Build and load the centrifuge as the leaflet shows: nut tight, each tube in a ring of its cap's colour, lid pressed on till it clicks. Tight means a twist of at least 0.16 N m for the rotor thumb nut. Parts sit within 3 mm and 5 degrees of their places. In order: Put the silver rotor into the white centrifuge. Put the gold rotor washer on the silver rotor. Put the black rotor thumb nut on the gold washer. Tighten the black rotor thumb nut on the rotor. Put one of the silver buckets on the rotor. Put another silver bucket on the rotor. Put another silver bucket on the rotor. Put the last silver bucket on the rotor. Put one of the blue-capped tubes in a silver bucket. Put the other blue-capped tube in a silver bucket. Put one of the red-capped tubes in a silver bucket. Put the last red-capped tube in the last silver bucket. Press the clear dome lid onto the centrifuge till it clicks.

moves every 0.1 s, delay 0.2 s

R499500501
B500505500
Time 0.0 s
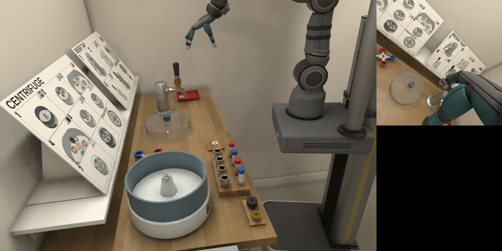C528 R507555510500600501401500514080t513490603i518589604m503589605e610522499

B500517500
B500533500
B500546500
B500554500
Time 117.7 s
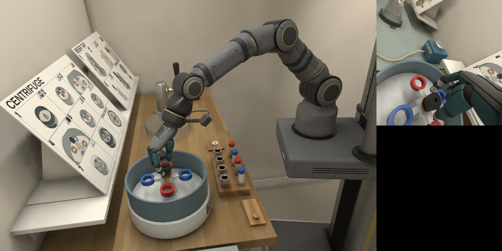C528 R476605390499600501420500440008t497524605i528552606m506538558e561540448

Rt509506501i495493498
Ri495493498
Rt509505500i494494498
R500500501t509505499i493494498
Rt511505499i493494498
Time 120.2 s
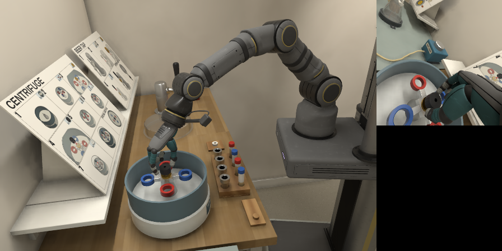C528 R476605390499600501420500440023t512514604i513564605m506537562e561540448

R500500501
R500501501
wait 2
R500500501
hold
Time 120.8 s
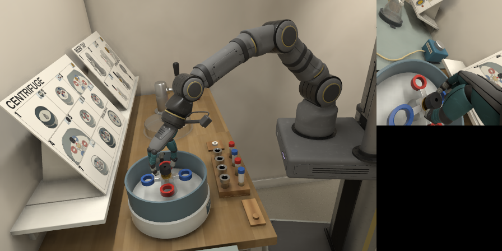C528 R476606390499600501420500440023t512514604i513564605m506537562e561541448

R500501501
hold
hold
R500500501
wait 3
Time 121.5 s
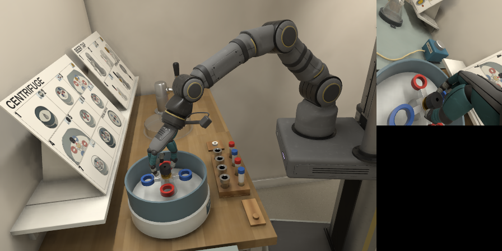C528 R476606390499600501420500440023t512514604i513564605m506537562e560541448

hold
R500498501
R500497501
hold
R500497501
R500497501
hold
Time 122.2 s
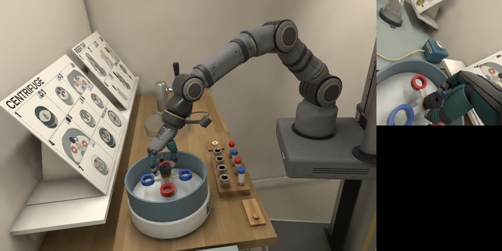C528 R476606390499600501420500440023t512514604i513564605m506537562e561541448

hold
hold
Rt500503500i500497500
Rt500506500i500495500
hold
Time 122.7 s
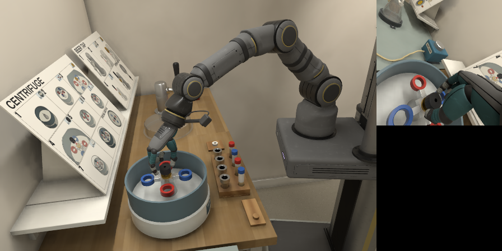C528 R476605390499600501420500440022t512515604i513563605m506537562e561541448

Rt500505500i500495500
Rt500499500i500495500
Ri500495500
Rt500502500i500499500
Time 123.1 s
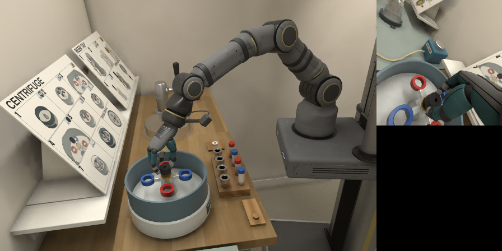C528 R476605390499600500420499440016t512518605i513557606m506537562e561540448

Rt501508499i501495499
Rt501512497i501491497m500500497
Rt501514497i501488497
hold
Ri502488497m500500497
hold
Rt502513497m500500497
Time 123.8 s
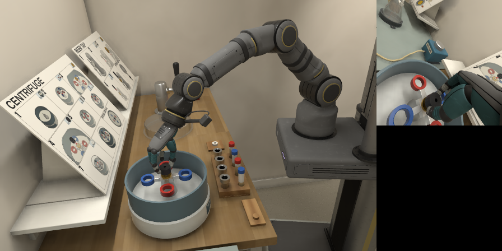C528 R476605390499600501420500440013t512520604i512556605m506537559e561541448

hold
Rm500500497
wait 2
Rm500501498
hold
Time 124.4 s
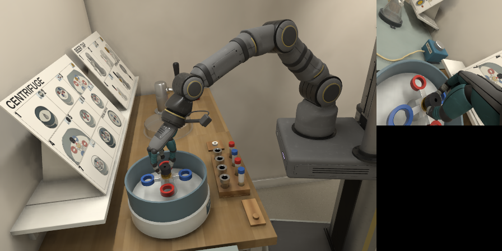C528 R476605390499600501420499440014t512520604i513556605m506537553e561541448

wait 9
R500499501500504500500
R500499501500510500500
R500499501500515500500
R500499501500518500500
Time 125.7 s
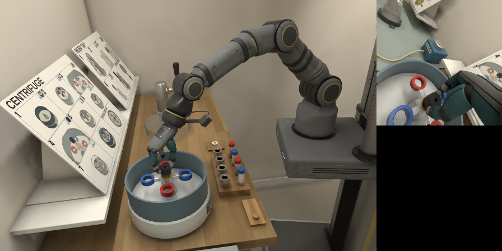C528 R476605390499600501418500443014t512520604i513556605m506538553e561540447

R500500501500519500500
R500500501500519500500
R500499501500517500500
R500499501500513500500t506513497
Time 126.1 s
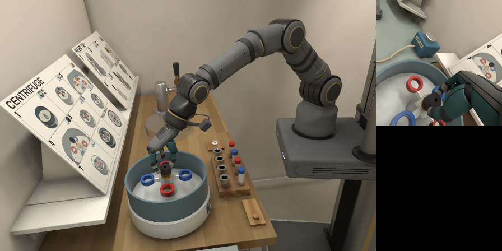C528 R475605390499600501407500463013t509520604i513556605m506538553e565539442

R500499501500509500500
R500499501500500500500
Rt509513497
hold
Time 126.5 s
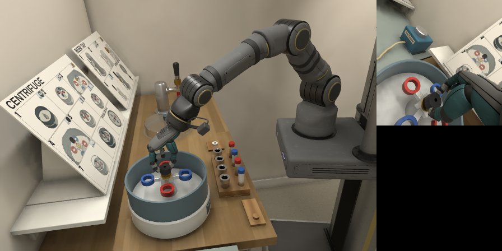C528 R475605390500600501404500473013t508521604i514555605m506538553e566540440

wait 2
R500499501500500500500i501489497
Rt504506499i500495499
Rt500499500i500501500
hold
Rt500498500i500501500
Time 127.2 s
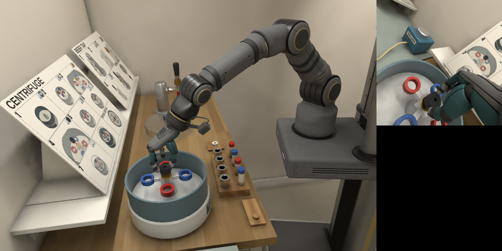C528 R475605390500600501404500471016t509519604i513557606m506538553e566539440

Rt501498500i500502500
Rt501497500i500503500
hold
Rt501499500i500503500m500499502
Rt502500500m500499506
Rt502501500m500498506
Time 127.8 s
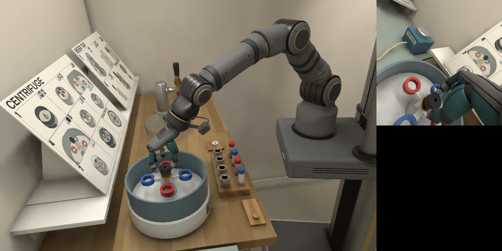C528 R475605390500600501404500471020t509516604i513560606m506538553e566539440

Rt502501501i499500500m499499506
Rm499500504
Rt501500500m500501503
hold
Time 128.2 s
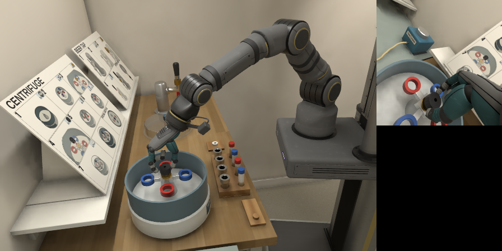C528 R475605390500600501404500471019t512517605i513562606m505536560e566539440

hold
Rm500500501
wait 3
R500500501500499500500
hold
R500500500500498500500
hold
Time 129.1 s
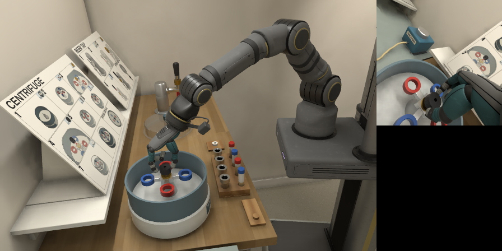C528 R475605390500600501405500470019t512517604i513561606m506536562e566540440

hold
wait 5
Rt500503500i500495500
Rt500505500i500494500
R500499501i500493500
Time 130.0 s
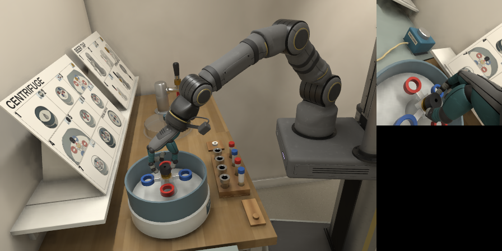C528 R475605390500600501405500469018t512517604i513561606m506536562e565540441

Rt500499500i500493500
Rt501503500i501496499
Rt501508498i501492497m500500499
Rt501513497i502488496m500500497
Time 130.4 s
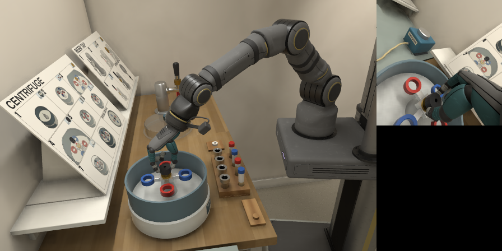C528 R475605390500600501405500469015t512518605i513556606m506536562e565540441

Rt501513497i502487496
Rt501513497m500500497
Rm500500497
hold
Rm500500497
hold
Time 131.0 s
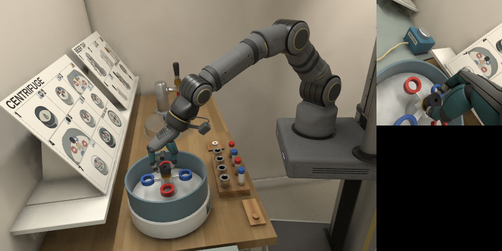C528 R475605390500600501405500469013t512520604i513555605m506537557e565540441

hold
Rm500500498
hold
hold
Rm500501498
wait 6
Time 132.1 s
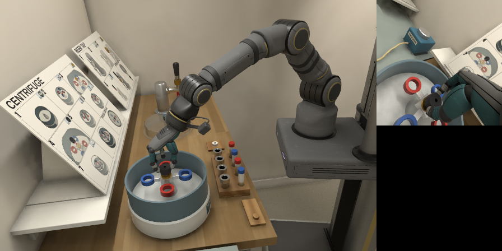C528 R475605390500600501405500469014t512520604i513555605m506538552e565540441

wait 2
R500499501500501500500
R500499501500505500500
R500499501500509500500
R500499501500511500500
R501499501500512500500
R501499501500512500500
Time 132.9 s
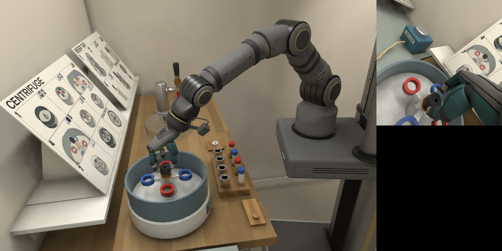C528 R475605390500600501403500477014t511520604i513555605m506538552e566540439

R500499501500513500500
R500499501500513500500t505513497
R500499501500513500500
R500499501500498500500
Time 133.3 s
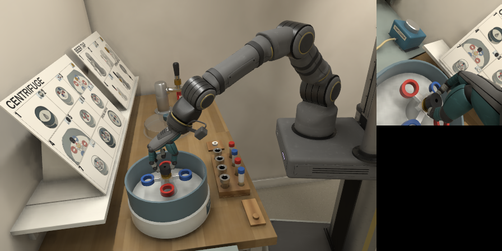C528 R475605390500600501400500492014t509520604i513555605m506538552e567541435

hold
Rt508513497
hold
hold
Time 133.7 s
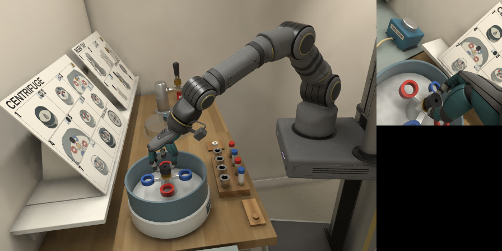C528 R475605390500600501401500490014t510520604i513555605m506538552e567541436

Rt505509499i501491498
Rt501503500i500497500
Rt500499500i500501500
Rt500499500i500501500
Rt501498500i500502500
Rt501498500i500502500
Rt501497500i500503500
Rt501499500i500504500m500499502
Rt502501500m500500505
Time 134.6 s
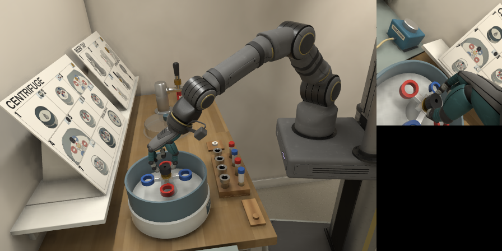C528 R475605390500600501400500490019t510516604i513559606m506538552e567541435

Rm500500506
Ri499500499m500500505
Rm500500505
Rt501500500
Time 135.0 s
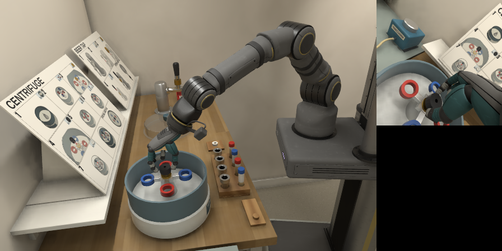C528 R475605390500600501400500490019t512517604i513561606m506537558e567541435

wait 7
Rt500504500i500498500m499499501
Rt500505500i500496500
Rt500502500
Rt500499500i500496501
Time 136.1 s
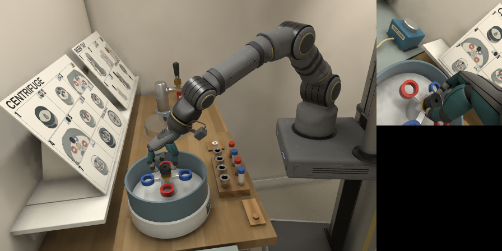C528 R475605390500600501400500490018t512518605i513560605m505537562e567541435

Ri500496501
R500500501i500495500
Rt500503499i500497499
Rt501515496i502485495m500501498
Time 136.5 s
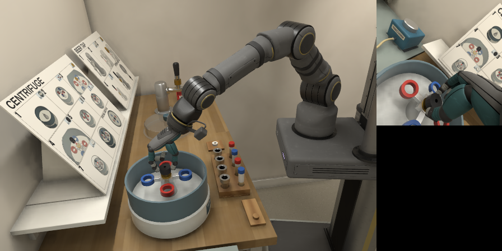C528 R475605390500600501400500490016t512517605i513556606m505536562e567541435

Rt503526492i505475490m501500497
Rt504532488i506469485
Rm500500497
hold
Rm500500497
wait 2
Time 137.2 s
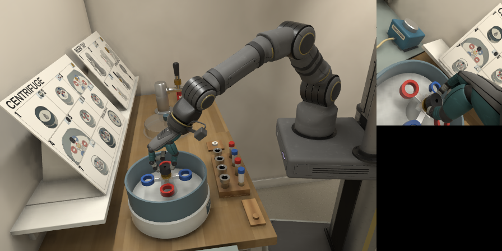C528 R475605390500600501400500490012t512520604i513555605m505537557e567541436

R500499501500501500500m500500497
R500499501500503500500
R500499501500504500500
R500499501500505500500
R500499501500504500500m500501499
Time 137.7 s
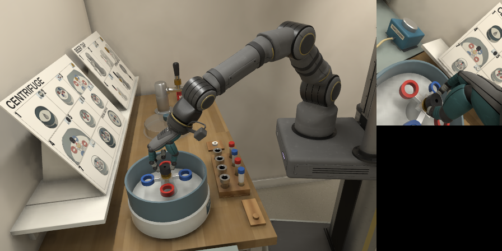C528 R475605390500600501400500493012t511520604i513555605m506536554e567541435

R500499502500504500500
R500499502500504500500
R500499502500505500500
R500499502500505500500
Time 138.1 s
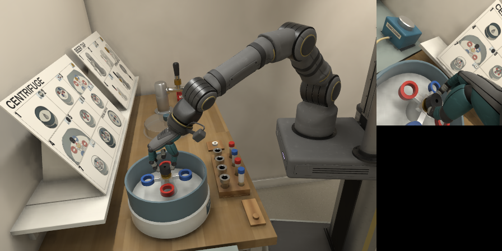C528 R475605390500600501400500497013t510520604i513555605m506537553e568542434

R500499502500505500500
R500499502500505500500t508531488
R500499502500505500500
R500499502500505500500
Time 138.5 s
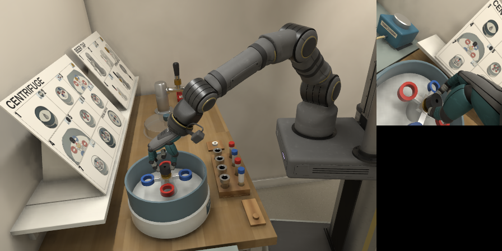C528 R475605390500600501400500503013t509520604i513555605m506537553e568542433

R500499502500504500500
R500499502500504500500
hold
Rt510531487
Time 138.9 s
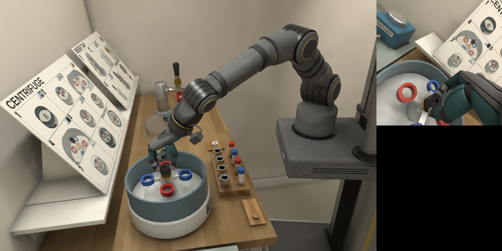C528 R475605390500600501400500508013t509520604i513555605m506537553e568543432

R500499502500502500500
hold
R500499502500503500500
hold
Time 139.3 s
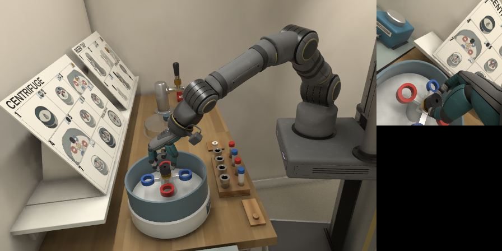C528 R475605390500600501400500509013t509520604i514555605m506537553e568543431

Rt511531488
R500499502500502500500
hold
R500499502500502500500t511532487i505471486
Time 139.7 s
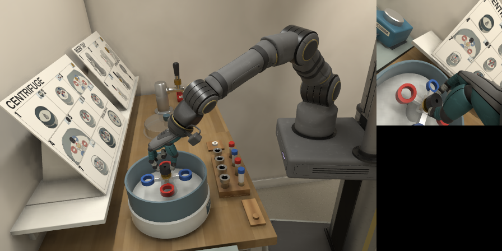C528 R475605390500600501401500511013t510520604i514555605m506537553e568543431

R500500502500502500500
R501499503500503500500
hold
hold
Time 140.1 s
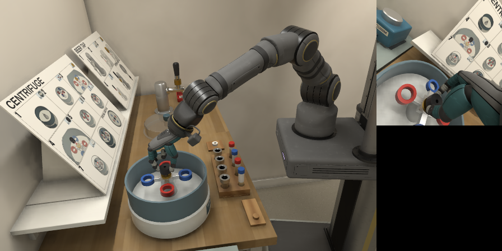C528 R475605390500600501401500513012t514521604i513554605m506537553e568544431

R500499503500502499500
hold
R500499503500503500500
R501500503500504500500
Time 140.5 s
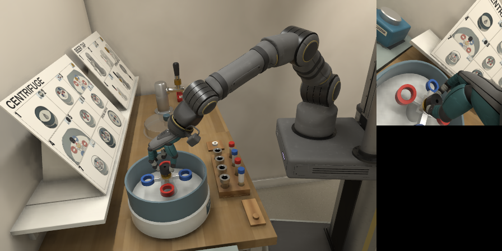C528 R474605390500600501401500514012t514521604i513554605m506537553e568544430

R501500503500504500500
R501499503500505500500
R501499503500505500500t505530487
R500499503500505500500
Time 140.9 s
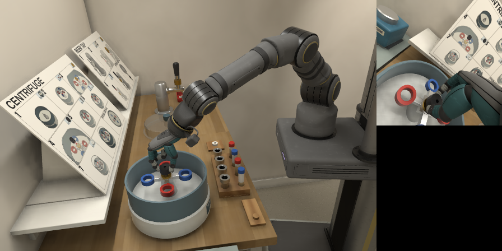C528 R474605390500600501402500518012t514521604i513554605m506537553e568544430

R500499503500505500500
hold
R501499503500504500500
hold
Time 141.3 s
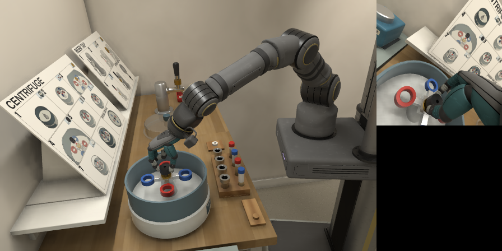C528 R474605390500600501403500522012t513521604i513554605m506537553e568545429

hold
R501499504500502499500
R501499504500503499500
R500499504500504500500
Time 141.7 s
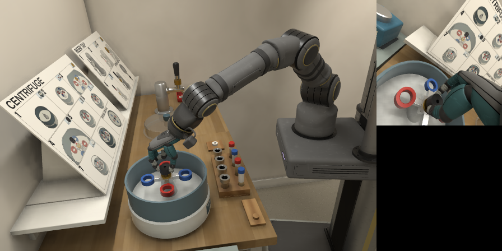C528 R474605390500600501403500524012t513521604i513555605m506537553e568545429

R501499503500505500500
R501499503500505500500
R501499504501505500500
R501499504501505500500
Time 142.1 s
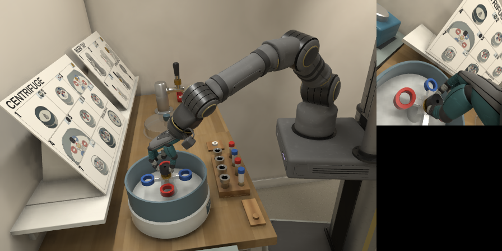C528 R474605390500600500404500528012t512521604i513554605m506537553e567546428

R501499504500506500500
R501499504500506499500
R501499502500500500500
hold
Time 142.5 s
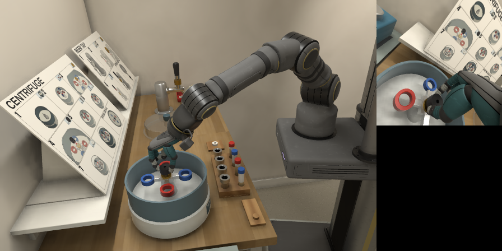C528 R474605390500600500406500533012t512521604i514554605m506537553e567547427

R501499502t509531487
hold
hold
R500499501500500500500
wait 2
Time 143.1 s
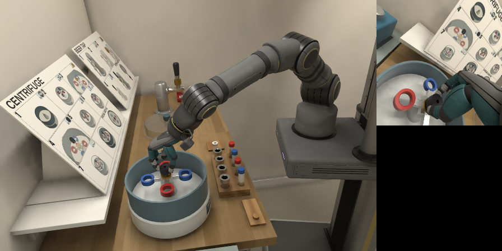C528 R474605390500600501405499531012t512521604i513554605m506537553e567547427

hold
hold
R500499501500500500500
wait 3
Rt505521493i503480492
Rt501505499i500495499
Rt500499500i500501500
Rt501499500i501501500
Rt501499500i501502500
Rt501498500i500502500
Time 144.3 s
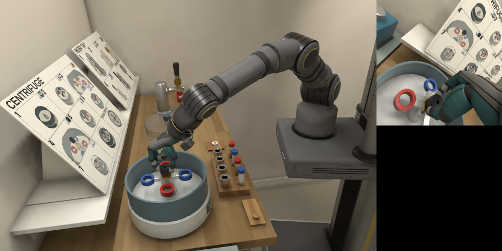C528 R474605389499600501405499530015t512519604i513556606m506537553e567547427

Rt500494500i499507500m500499502
Rt500492500i499510500m500500505
Rt500495500i500508500m500499506
Ri500504500m500500505
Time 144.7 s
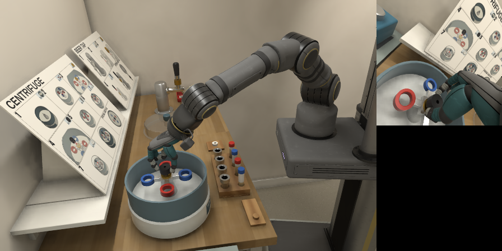C528 R474605390499600501405499530023t512514604i513563606m506537555e567547427

Rm500500504
Rm500500503
R500497502
R501490503500501500500
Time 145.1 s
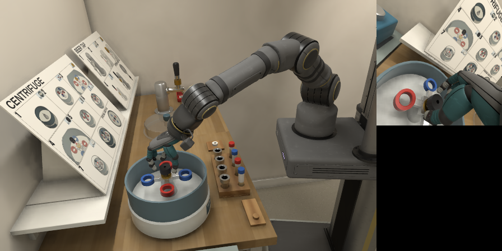C528 R474605389499600501405499530027t513512604i513567606m506536561e567547427

R502483504
R503479504
R502480503
R501486502
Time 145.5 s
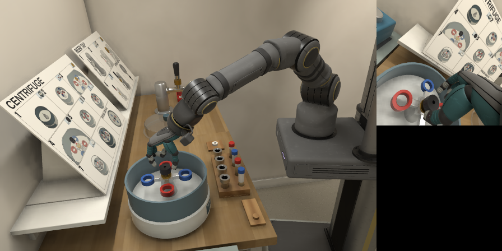C528 R475601390499600501405499531027t513512604i513567606m506536562e568546428

hold
hold
hold
R503500502499498500500
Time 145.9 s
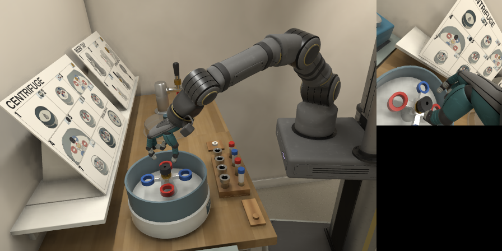C528 R475597391499600501405499531027t513512604i513567606m506536562e568545428

R507500503499496500500
R510499504500493500500
R513499505500491500500
R515499505500490500500
R516499506500489500500
